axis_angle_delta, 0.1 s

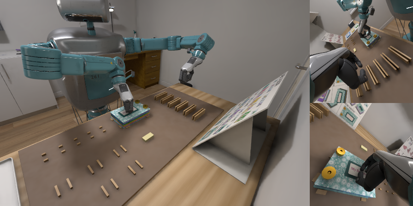R 460 -36 843, 1 0 -100, 95 -31 1, 0, tips 17 38 106, 19 57 107, 7 43 74. L 571 257 943, 0 0 -100, -1 100 0, 2, tips 18 -35 106, 18 -59 108, 6 -44 74. Base. Camera 932 -350 1230, -59 62 -52, 71 70 4

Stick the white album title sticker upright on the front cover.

right position: 0.0 0.0 -0.9; rotation: -0.41 0.91 0.11 0.3; thumb: 0.0 0.0 0.1; index: 0.0 0.0 0.1; middle: 0.0 0.0 0.0
left position: 0.1 0.0 -0.1; thumb: 0.0 0.0 0.0; index: 0.0 0.0 0.0; middle: -0.1 0.0 0.0
base: 0.0 0.0 0.0
